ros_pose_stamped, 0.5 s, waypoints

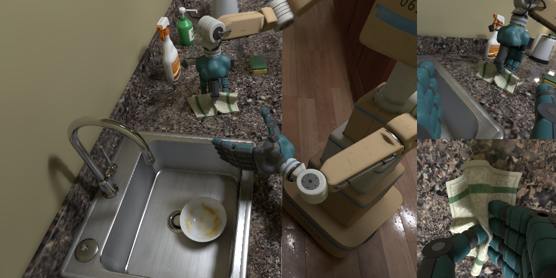R 516 -443 923, 4 2 -100, -56 -83 -4, 0, tips 0 -11 178, 43 13 183, 14 13 183, -14 13 183, -43 13 183. L 595 -168 989, -1 -99 -11, -97 -2 23, 156, tips 0 97 180, 43 -93 183, 14 -93 183, -14 -93 183, -43 -93 183. Camera 974 258 1650, -32 -56 -77, -81 58 -8
right_pose: {position: {x: 0.5164, y: -0.4434, z: 0.9233}, orientation: {x: -0.956, y: 0.291, z: -0.014, w: 0.015}}
right_gripper: {position: 0.0000}
right_thumb: {thumb_x: 0.0000, thumb_y: -0.0114, thumb_z: 0.1779}
right_index: {index_x: 0.0427, index_y: 0.0130, index_z: 0.1827}
right_middle: {middle_x: 0.0142, middle_y: 0.0130, middle_z: 0.1827}
right_ring: {ring_x: -0.0142, ring_y: 0.0130, ring_z: 0.1827}
right_little: {little_x: -0.0427, little_y: 0.0130, little_z: 0.1827}
left_pose: {position: {x: 0.5945, y: -0.1683, z: 0.9891}, orientation: {x: 0.582, y: -0.464, z: 0.414, w: 0.524}}
left_gripper: {position: 0.1564}
left_thumb: {thumb_x: 0.0000, thumb_y: 0.0966, thumb_z: 0.1802}
left_index: {index_x: 0.0427, index_y: -0.0934, index_z: 0.1834}
left_middle: {middle_x: 0.0142, middle_y: -0.0934, middle_z: 0.1834}
left_ring: {ring_x: -0.0142, ring_y: -0.0934, ring_z: 0.1834}
left_little: {little_x: -0.0427, little_y: -0.0934, little_z: 0.1834}

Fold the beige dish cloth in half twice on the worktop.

right_pose: {position: {x: 0.5307, y: -0.4318, z: 0.9595}, orientation: {x: -0.950, y: 0.301, z: -0.041, w: 0.073}}
right_thumb: {thumb_x: 0.0000, thumb_y: 0.0038, thumb_z: 0.1707}
right_index: {index_x: 0.0427, index_y: 0.0065, index_z: 0.1804}
right_middle: {middle_x: 0.0142, middle_y: 0.0065, middle_z: 0.1804}
right_ring: {ring_x: -0.0142, ring_y: 0.0065, ring_z: 0.1805}
right_little: {little_x: -0.0427, little_y: 0.0065, little_z: 0.1804}
left_pose: {position: {x: 0.5948, y: -0.1681, z: 0.9888}, orientation: {x: 0.582, y: -0.464, z: 0.414, w: 0.524}}
